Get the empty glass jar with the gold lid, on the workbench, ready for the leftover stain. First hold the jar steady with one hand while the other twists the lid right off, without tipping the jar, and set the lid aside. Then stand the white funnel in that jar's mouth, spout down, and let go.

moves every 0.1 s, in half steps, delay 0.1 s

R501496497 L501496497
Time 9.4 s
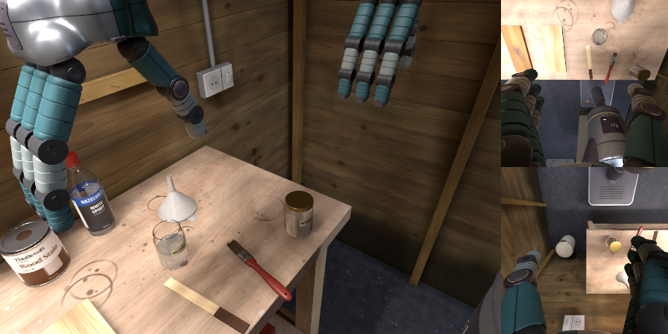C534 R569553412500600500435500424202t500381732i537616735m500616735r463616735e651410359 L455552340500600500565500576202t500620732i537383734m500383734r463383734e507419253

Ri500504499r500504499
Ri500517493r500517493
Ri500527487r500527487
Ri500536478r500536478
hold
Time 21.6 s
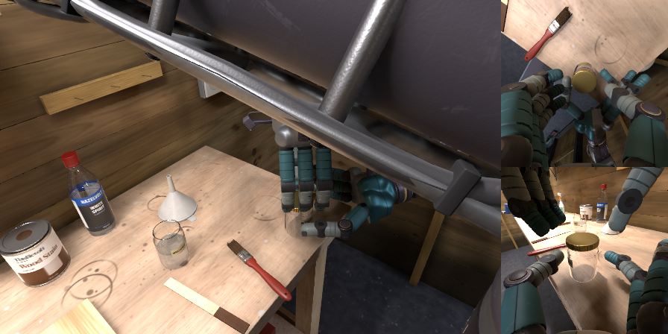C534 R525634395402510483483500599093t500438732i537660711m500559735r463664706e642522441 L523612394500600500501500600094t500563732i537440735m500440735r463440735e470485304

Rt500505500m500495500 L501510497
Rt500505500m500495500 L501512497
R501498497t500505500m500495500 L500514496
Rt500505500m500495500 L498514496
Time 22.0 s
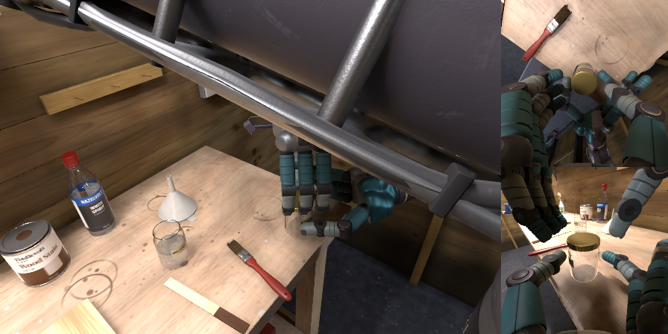C534 R525634395402510483483500599082t500443732i537659711m500554735r463664706e642523441 L523615394500600500501500600094t500563732i537440735m500440735r463440735e470486305

Rt500505500m500495500 L501512497
Rt500505500m500495500 L501512497
Rt500506500m500495500 L503512496e496522506
Rt500506500m500495500 L501514497e496522504
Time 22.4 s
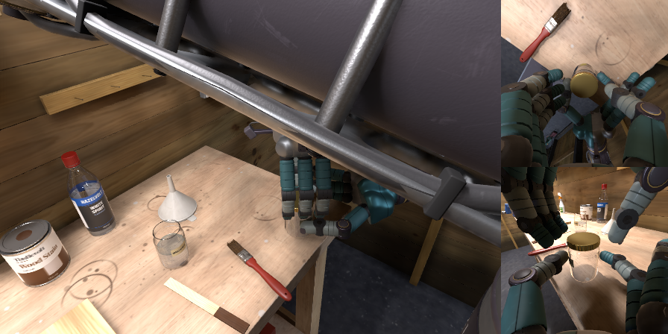C534 R525634395402510483483500599071t500448732i537659711m500548735r463664706e642523441 L523618394500600500501500600094t500563732i537440735m500440735r463440735e470488305

Rt500501500m500494500 L501514497
Rt500504499m500494499r500499501 L499510498
Rt500513497i500501499m500481495r500493506 L501504497
Rt500523494i500496503m500468490r500490508 L501500497
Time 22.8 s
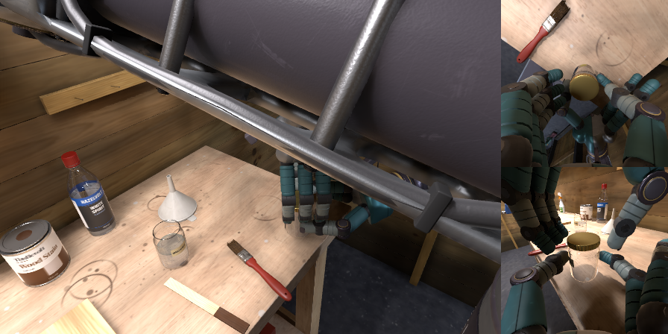C534 R525634395402510483483501599066t500450732i537659711m500545735r463664707e642523441 L523621394500600500501500600094t500563732i537440735m500440735r463440735e469490306

Rt500525493i500492507m500464488r500490508
Rt500526493i500491507m500464488r500490508 L500498496
Ri500493505r500490507
Ri500494504r500489507
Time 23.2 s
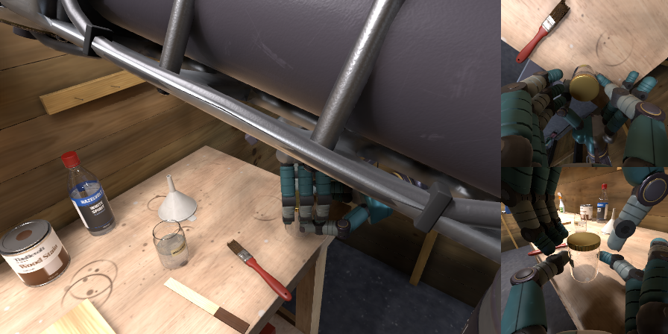C534 R525634395402510483483500599063t500452732i537649720m500544734r463651717e642523441 L523621394500600500501500600094t500563732i537440735m500440735r463440735e469491306

Ri500495503r500489507
Ri500496503r500489506 Lt500495500i500505500m500505500r500505500
Ri500494503r500489506
Ri500495503r500489506 Lt500495500i500505500m500505500r500505500
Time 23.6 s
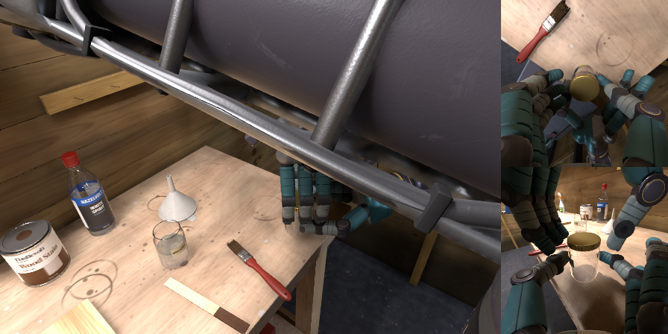C534 R525634395402510483483500599063t500452732i537642724m500544734r463637726e642523441 L523621394500600500501500600090t500561732i537442735m500442735r463442735e469491306

Rr500489505 Lt500495500i500505500m500505500r500505500
Ri500495502 Lt500495500i500505500m500505500r500505500
Lt500495500i500505500m500505500r500505500
Lt500495500i500506500m500505500r500506500
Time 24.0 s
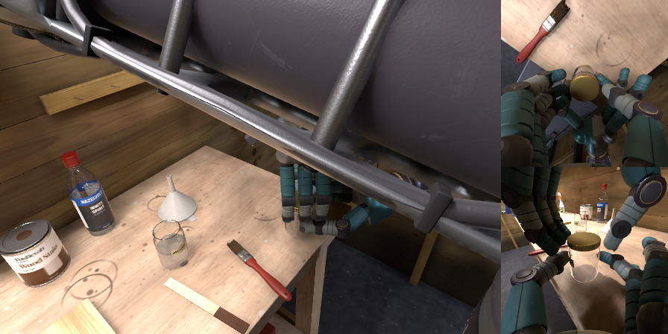C534 R525634395402510483483500599063t500452732i537634728m500544734r463625732e642523441 L523621394500600500501500600079t500555732i537448735m500448735r463448735e469491306

Ri500494503 Lt500495500i500506500m500506500r500506500
Ri500493503 Lt500495500i500506500m500506500r500506500
Lt500495500i500506500m500506500r500506500
Ri500495502 Lt500499500i500506500m500500499r500506500
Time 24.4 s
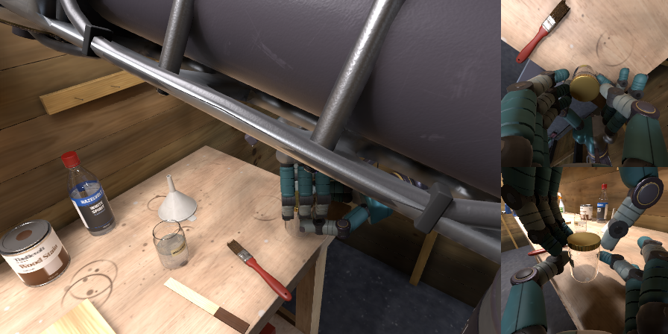C534 R525634395402510483483501599063t500452732i537627731m500544734r463624732e642523441 L523621394500600500501500600069t500550732i537455735m500453735r463455735e469491306

Li500506500r500506500
Li500506500r500506500
Li500506500r500506500
Li500506500r500506500
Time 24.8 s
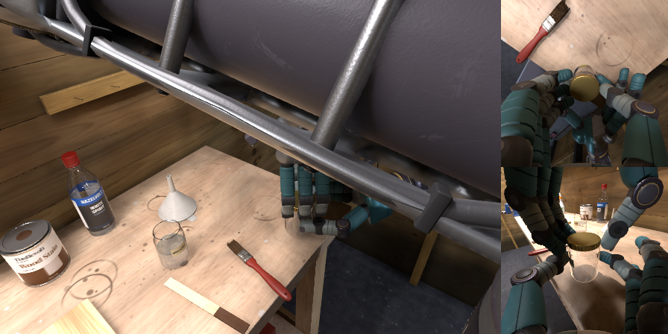C534 R525634395402510483483500599063t500452732i537624732m500544734r463624732e642523441 L523621394500600500501500600070t500550732i537462735m500452734r463462735e469491306

Li500506500m500500501r500506500
Li500506500r500506500
Li500506500r500506500
Li500501500r500506500
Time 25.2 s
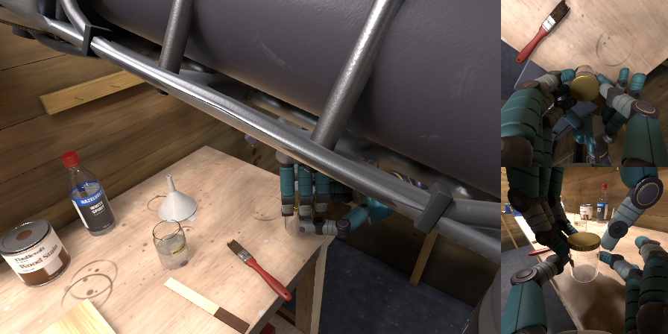C534 R525634395402510483483500599063t500452732i537624732m500544734r463624732e642523441 L523621394500600500501500600070t500550732i537468735m500452735r463470735e469491306

Lr500506500
Li500502499m500502499r500501499
Lt500490498i500507498m500506499r500504498
Lt500481496i500512497m500510498r500508497
Lt500475493i500515495m500513497r500512496
hold
Lt500476493m500514497r500513496
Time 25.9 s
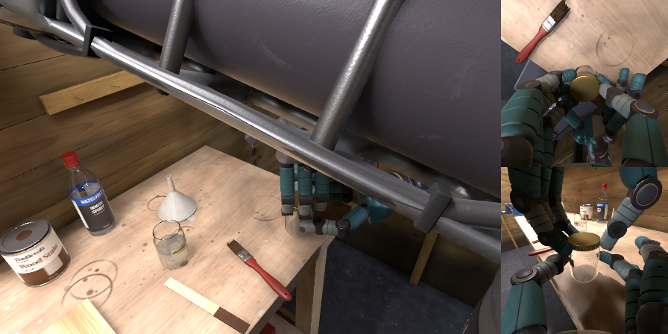C534 R525634395402510483483500598063t500452732i537624732m500544734r463624732e642523441 L523621394500600500501500600065t500548732i537471735m500454735r463474734e469491306

Li500514496
Lr500512496
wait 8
L499496498500498500500
L499496498500494500500
L499496498502490499500
L499496498502484499500
L498496496500478500500
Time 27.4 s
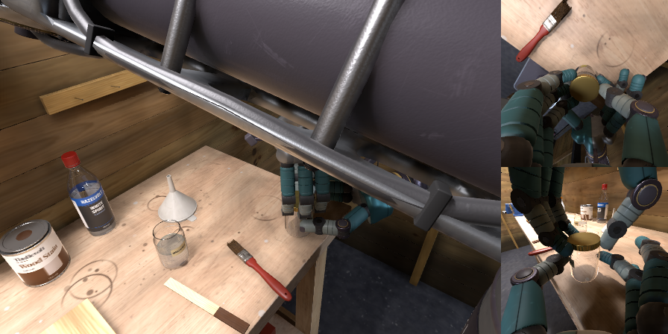C534 R525634395402510482482500598063t500453732i537624732m500544734r463624732e642523441 L523621394500600500498500600065t500548731i537471735m500454734r463474734e469491306

L501496497500472500500
L501496497500468500500
Rt500522495m500461487 L501496497500464500500
L500496496500462500500e501500502
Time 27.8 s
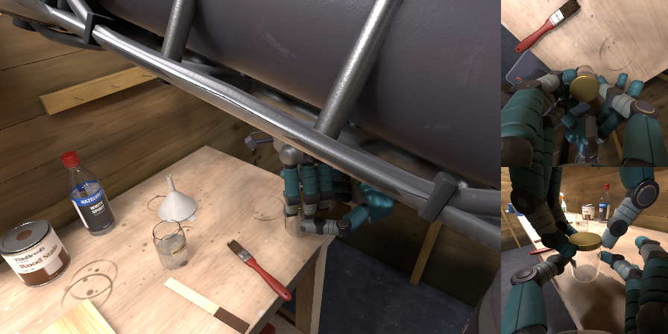C534 R526634394403510480480500598063t500455730i537624732m500546736r463624732e641522441 L523621394500600500484500599065t500548731i537471735m500454735r463475734e470489307

L500496496502460499500
L500496496502460499500
R499496498 L500496496500460500500
Rt500521495m500459485 L503496496500460500500
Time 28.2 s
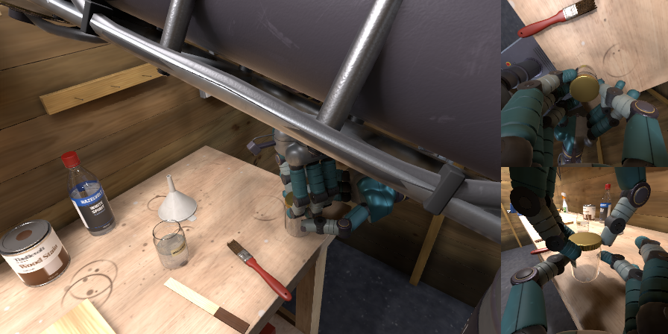C534 R525634394403510479479500598063t500455731i537624732m500546736r463624732e640522441 L523621394500600500462500592065t500548732i537471735m500454734r463475734e470488306

L501496497500460500500e503500505
R499496498500506500500 L501496497500462500500
Rt500524494m500462487 L501496497500466500500
L501496497500468500500
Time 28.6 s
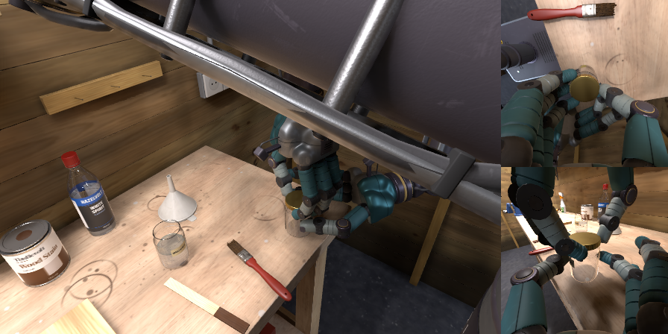C534 R525634395402510482482500598063t500453732i537624732m500544734r463624732e641522441 L523621394500600500439501579065t500548731i537471735m500454734r463476734e471487307

R501496497 L501496497500468500500
L500494496500468500500
L498494496500472500500e501502502
L498496496500478500500
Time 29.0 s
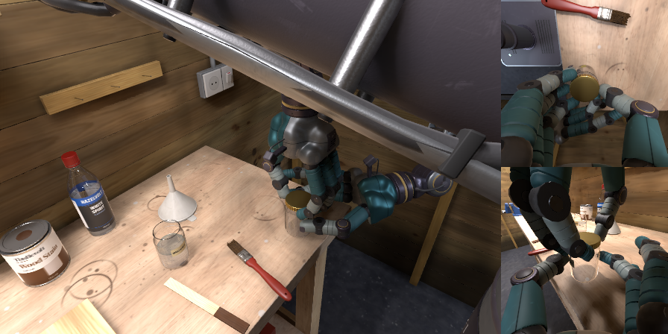C534 R525634395402510483483500599063t500453732i537624732m500544734r463624732e642523441 L523621394500600499423501563065t500548731i537471735m500454734r463476734e472485308

L501496497500482500500
L501496497501488502500
L501496497501492502500
hold
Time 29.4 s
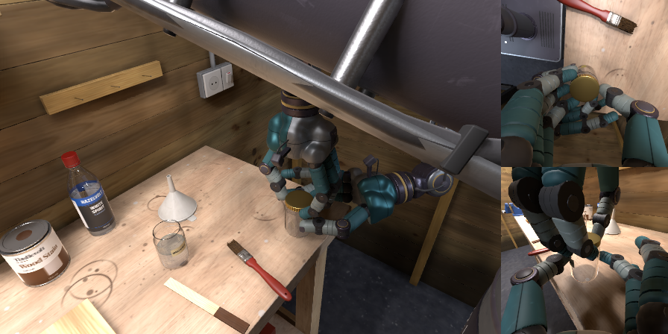C534 R525634395402510483483500599063t500453732i537624732m500544734r463624732e642523441 L523621394500600499415500552065t500548731i537471735m500454734r463476734e472484308

hold
L499496498502498499500
L501496497502494499500
L501494497500488500500
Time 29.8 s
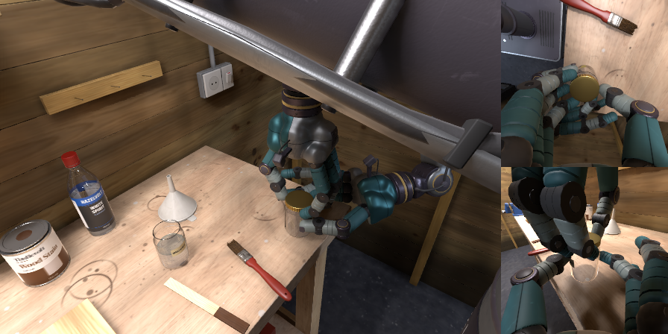C534 R525634395402510483483500599063t500453732i537624732m500544734r463624732e642523441 L523621394500600500414500551065t500548731i537471735m500454734r463476734e473484308

L501494497500482500500
L501496497500474500500
L501496497500470500500
L500496496500464500500e502500504
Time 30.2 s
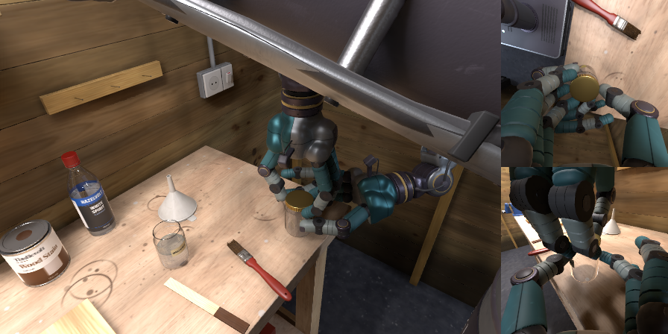C534 R525634395402510483483500599063t500453732i537624732m500544734r463624732e642523441 L523621394500600500408500540065t500548731i537471735m500454734r463476734e473483308

L500496496500460500500r500510497
L498496496500458500500
L498494496500460500500
L501494497500460500500
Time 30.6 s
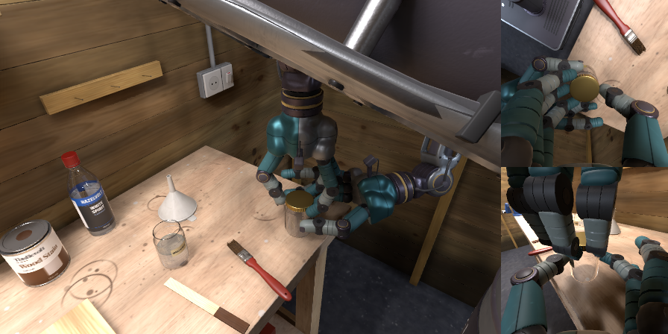C534 R525634395402510483483500599063t500453732i537624732m500544734r463624732e642523441 L523621394500600499401500514065t500548731i537471735m500454734r463476734e474481309

L500496496501460502500e504496504
L500496496501458502500
L500496496500458500500
L500494496500460500500
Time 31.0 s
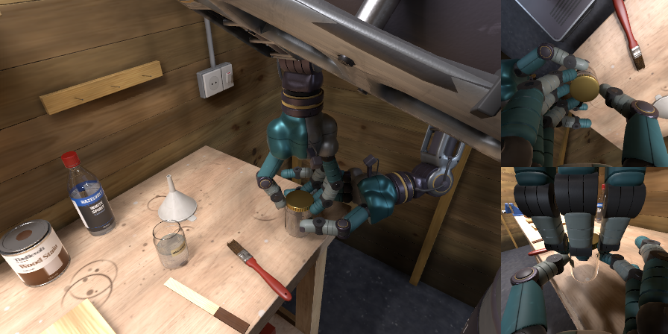C534 R525634395402510483483500599063t500453732i537624732m500544734r463624732e642523441 L522621394500600500401500485065t500548731i537471735m500454735r463476734e475479309

L501494497500460500500
L500494496500460500500
L500496496500458500500e504498504
L500496496500458500500
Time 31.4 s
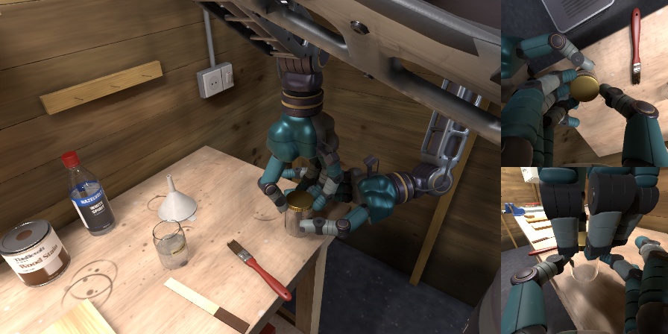C534 R525634395402510483483500599063t500453732i537624732m500544734r463624732e642523441 L522621394500600500410500457065t500548731i537471735m500454735r463476734e477476310

L500496496500460500500
L501496497500460500500
L500496496500460500500
L500496496500458500500
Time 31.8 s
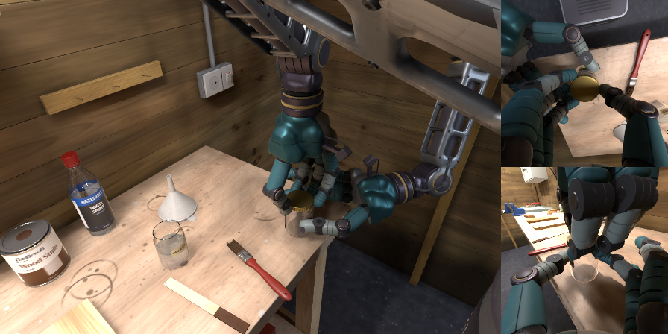C534 R525634395402510483483500599063t500453732i537624732m500544734r463624732e642523441 L522621394500600500426500433065t500548731i537471735m500454735r463476734e479474310

L498496496500460500500e505498506
L501496497500460500500
L501496497500460500500
L501496497500458500500
